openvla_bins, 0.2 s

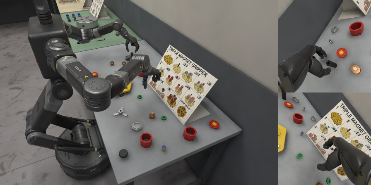R 64 -55 1046, 0 76 65, 66 -48 57, 69, tips 15 5 125, 23 89 126, 6 89 125, -10 40 66, -22 39 59. L -58 -342 1458, 0 76 65, -99 -7 9, 44, tips 15 -17 124, 24 -76 125, 6 -76 125, -10 -40 66, -21 -39 59. Base. Camera 1597, 0 -76 -65

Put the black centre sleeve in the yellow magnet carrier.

128 128 128 128 128 128 185 128 128 128 128 128 128 128 128 128 128 128 128 128 128 128 128 133 132 128 128 128 118 128 128 128 128 128 128 128 128 128 128 128 128 128 128 128 128 128 128
